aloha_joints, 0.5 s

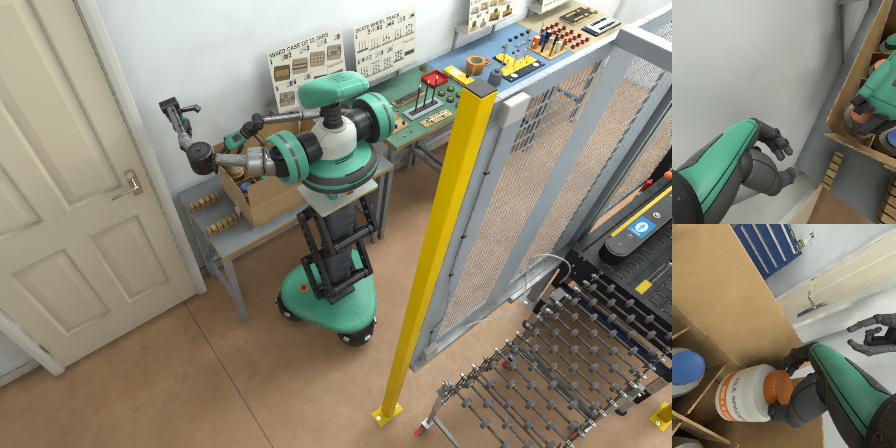R joints 63 -2 -79 67 62 -40 -32, 488 234 255, 37 13 -92, -1 99 13, 48, tips 14 14 125, 24 76 125, 6 78 125, -10 43 56, -22 42 51. L joints 88 58 -82 67 94 -74 -22, 560 391 382, -23 13 -97, -84 48 26, 17, tips 15 -31 124, 24 -62 125, 6 -63 125, -10 -40 66, -21 -39 59. Torso joints 383. Base. Camera -1116 808 1765, 51 -37 -78, -58 -81 1
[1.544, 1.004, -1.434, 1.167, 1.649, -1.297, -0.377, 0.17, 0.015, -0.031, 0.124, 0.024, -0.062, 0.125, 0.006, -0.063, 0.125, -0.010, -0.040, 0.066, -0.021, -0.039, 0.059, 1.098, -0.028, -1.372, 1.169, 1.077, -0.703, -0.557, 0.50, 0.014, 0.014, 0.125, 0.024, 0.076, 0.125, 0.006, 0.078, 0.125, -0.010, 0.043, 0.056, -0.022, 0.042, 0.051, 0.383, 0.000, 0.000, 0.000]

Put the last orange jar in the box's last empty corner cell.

[1.545, 1.003, -1.434, 1.166, 1.649, -1.299, -0.377, 0.18, 0.015, -0.031, 0.124, 0.024, -0.062, 0.125, 0.007, -0.063, 0.125, -0.010, -0.040, 0.066, -0.021, -0.040, 0.059, 1.100, -0.035, -1.422, 1.109, 1.132, -0.646, -0.599, 0.35, 0.016, 0.038, 0.120, 0.023, 0.064, 0.123, 0.006, 0.067, 0.123, -0.011, 0.043, 0.056, -0.021, 0.041, 0.051, 0.382, 0.000, 0.000, 0.000]
